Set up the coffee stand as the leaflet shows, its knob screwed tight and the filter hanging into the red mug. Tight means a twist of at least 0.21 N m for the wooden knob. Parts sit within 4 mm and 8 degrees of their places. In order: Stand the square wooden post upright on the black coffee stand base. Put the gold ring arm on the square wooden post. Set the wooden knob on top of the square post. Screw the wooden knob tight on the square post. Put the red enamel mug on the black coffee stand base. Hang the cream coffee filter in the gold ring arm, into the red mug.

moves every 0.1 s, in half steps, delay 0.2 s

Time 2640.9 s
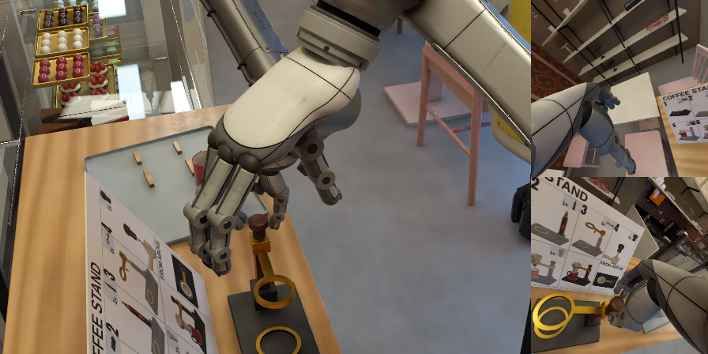C536 R482681471500600501400500507036t514525634i526576635m507577635r489543571e473583534 L491603374500600500583500556104t509510633i525388635m507387635r489387631e575600347

R504496502497424499500i500501500
R504496499497452499500t500503500i500497500m500497500
R502496499497474499500t501504500m500496500
R503498498497490499500m500496500
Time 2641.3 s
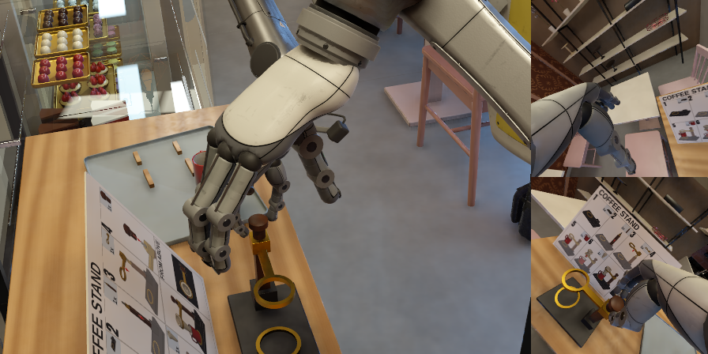C536 R483681471500600501416500446036t514525634i526577635m507577635r489543571e478581552 L491603375500600500583500556104t509510633i525388635m507387635r489387631e575600347

Rt500503500i500496500m500496500
Rt500503500m500496500
Rt500498500i500497500
R503498501t500502500i500501500m499500500
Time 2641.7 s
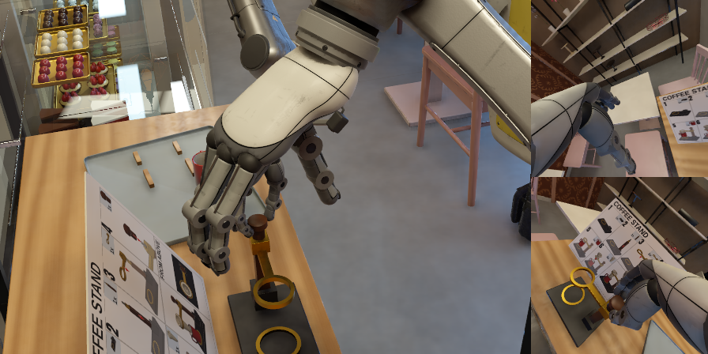C536 R483681471500600500420500440028t515528634i526573635m507572635r489543571e479581554 L491603374500600500583500556104t509510633i525388635m507387635r489387631e575600347

R503498501500516500500t501509498i500498499m499497499r500500498
R503498501500540500500t501512497i499496499m500496498r500500497
R502500499500570500500t501511497i499495499m500495498r500500497e473508414
R502500499501594502500t501512497i499494499m500494498r500500497
